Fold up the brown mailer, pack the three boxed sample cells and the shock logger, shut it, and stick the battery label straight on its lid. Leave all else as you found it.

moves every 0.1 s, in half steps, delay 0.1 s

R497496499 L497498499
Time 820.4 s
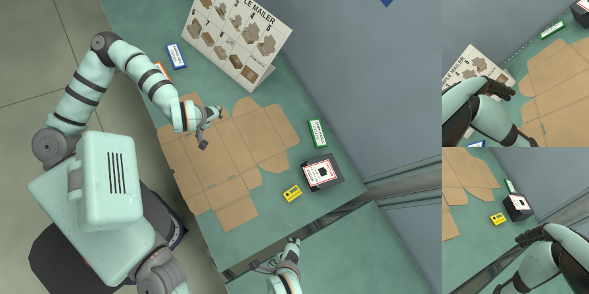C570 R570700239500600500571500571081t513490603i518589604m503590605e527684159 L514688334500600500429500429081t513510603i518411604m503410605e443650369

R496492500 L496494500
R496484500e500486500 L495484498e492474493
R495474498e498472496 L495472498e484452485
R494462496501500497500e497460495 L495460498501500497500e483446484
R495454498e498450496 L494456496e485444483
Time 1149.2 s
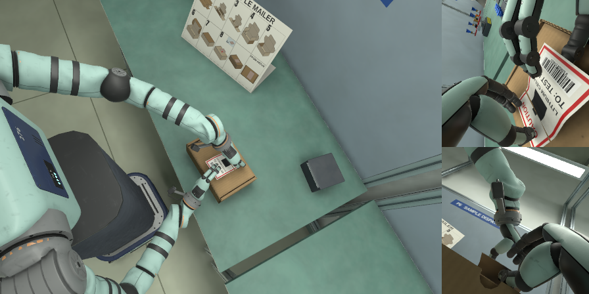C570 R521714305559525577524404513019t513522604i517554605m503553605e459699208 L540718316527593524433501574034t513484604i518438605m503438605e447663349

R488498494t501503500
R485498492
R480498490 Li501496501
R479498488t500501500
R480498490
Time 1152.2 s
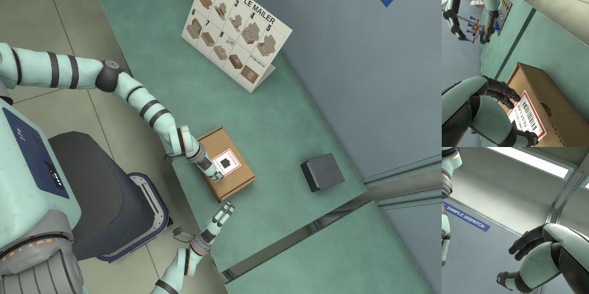C570 R529698270559525577524404513041t513513605i518566605m503566605e458682180 L517714308527593524433500574059t513495605i520423605m503425606e436670364

Rt500488500i500511500 L449458579i498499500
L446458583
L446458583
L446458583
L446458583
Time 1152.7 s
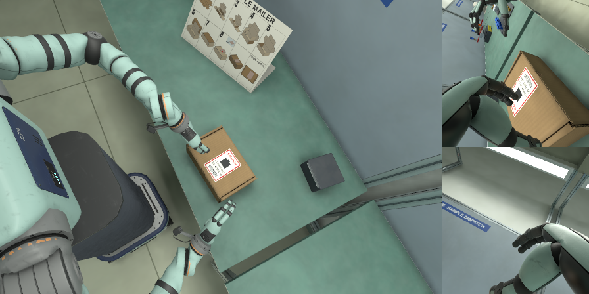C570 R529698271559525577524404513063t513501604i518577605m503577605e458682180 L503703330527593524433500574064t513499604i518422605m503422605e422665386

L450462577
L468476548
L486490518
hold
hold
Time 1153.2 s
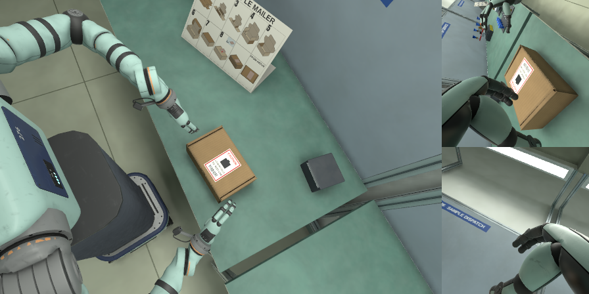C570 R529698271559525577524404513063t513501604i518577605m503577605e458682180 L496698340527593524433500574064t513499604i518422605m503422605e414660394

hold
hold
hold
hold
hold
hold
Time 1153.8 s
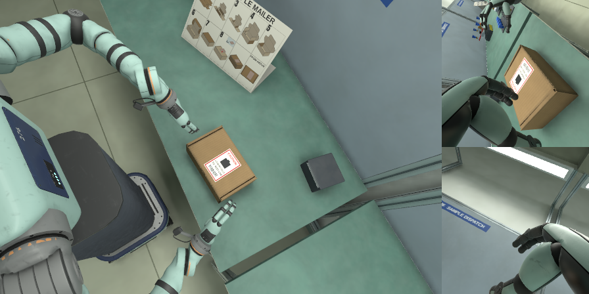C570 R529698271559525577524404513063t513501604i518577605m503577605e458682180 L496698340527593524433500574064t513499604i518422605m503422605e414660394

hold
hold
hold
hold
hold
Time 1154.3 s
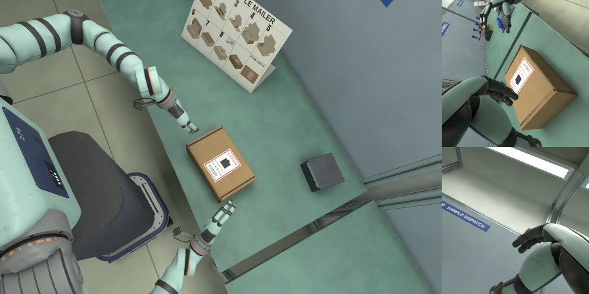C570 R529698270559525577524404513063t513501604i518577605m503577605e458682180 L496698340527593524433500574064t513499604i518422605m503422605e414660394

hold
hold
hold
hold
hold
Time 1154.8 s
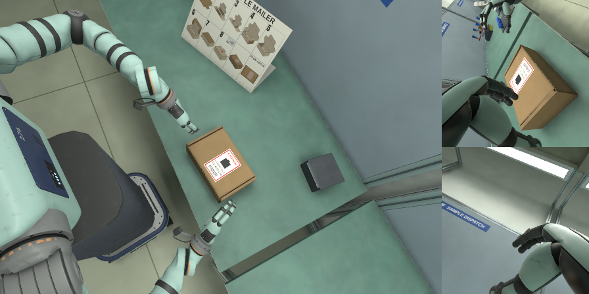C570 R529698270559525577524404513063t513501604i518577605m503577605e458682180 L496698340527593524433500574064t513499604i518422605m503422605e414660394

done
